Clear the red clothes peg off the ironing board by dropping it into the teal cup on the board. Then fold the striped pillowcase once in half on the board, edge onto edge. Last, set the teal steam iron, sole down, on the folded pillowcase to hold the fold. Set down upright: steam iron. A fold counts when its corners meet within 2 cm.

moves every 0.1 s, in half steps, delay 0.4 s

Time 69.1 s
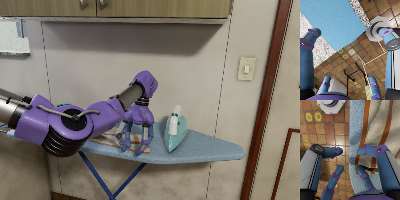C517 R485608434485597479584524548062t500459679i540500678m500540678r460500678 L220535463500600500599500488195t500610679i610500679m500390679r390500679

R510500498
R506500499499500498500
R502496499498500496500
R500490500498500496500
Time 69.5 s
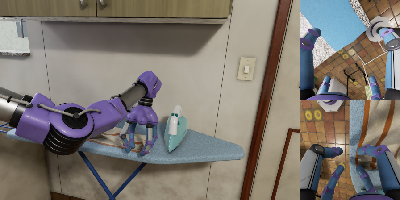C517 R489608433486597478585523548062t500459679i540500678m500540678r460500678 L220535463500600500599500488195t500610679i610500679m500390679r390500679

R496482506499500494500
R490476513499500492500
R486474517497500493500
R484476518498500495500
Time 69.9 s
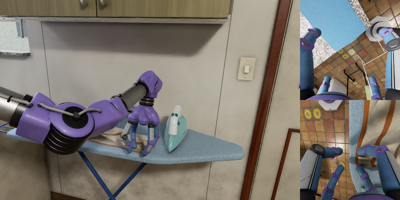C517 R490608433488597478585522548062t500459679i540500678m500540678r460500678 L220535463500600500599500488195t500610679i610500679m500390679r390500679

R490486511
hold
hold
hold
